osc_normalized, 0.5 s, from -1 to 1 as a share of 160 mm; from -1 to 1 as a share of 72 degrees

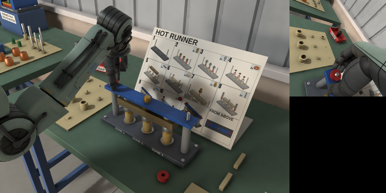R 389 350 158, 0 0 -100, 11 99 0, 41, tips 19 22 149, 32 81 151, 8 83 151, -13 49 80. Base. Camera 341 -407 597, 16 81 -56, 98 -20 -1

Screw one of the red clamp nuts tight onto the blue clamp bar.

[-0.002, 0.001, 0.001, 0.002, 0.001, -0.262, 0.61, -0.001, 0.080, -0.012, -0.007, -0.019, -0.008, 0.000, -0.057, -0.010, 0.000, -0.001, -0.015, 0.000, 0.000, 0.000]
